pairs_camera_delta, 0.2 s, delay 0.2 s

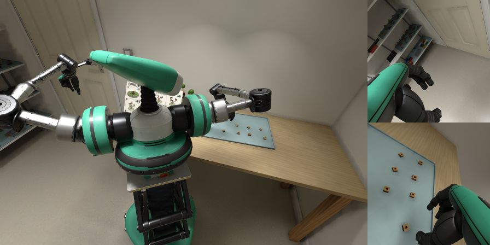R 293 -30 1174, -3 78 63, 88 32 -36, 29, tips 15 16 125, 15 77 125, 7 44 74, -10 40 66, -21 39 60. L -615 -182 988, -4 77 63, 75 44 -50, 45, tips 15 -16 124, 24 -76 125, 6 -77 125, -10 -40 66, -21 -39 59. Base. Camera 835, 3 -77 -63

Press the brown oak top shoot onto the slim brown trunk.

R: position x=+0 y=+0 z=+0 rotation rx=+0.0 ry=-0.1 rz=-0.1 grip=+1 thumb thumb_x=+0 thumb_y=-1 thumb_z=+0 middle middle_x=+0 middle_y=+0 middle_z=+0 ring ring_x=+0 ring_y=+0 ring_z=+0 little little_x=+0 little_y=+0 little_z=-1 | L: position x=+0 y=+0 z=+0 grip=+1 thumb thumb_x=+0 thumb_y=+0 thumb_z=+0 index index_x=+0 index_y=+0 index_z=+0 ring ring_x=+0 ring_y=+0 ring_z=+0 little little_x=+0 little_y=+0 little_z=+0 | base forward=+16 left=+31 turn_left=+0.1
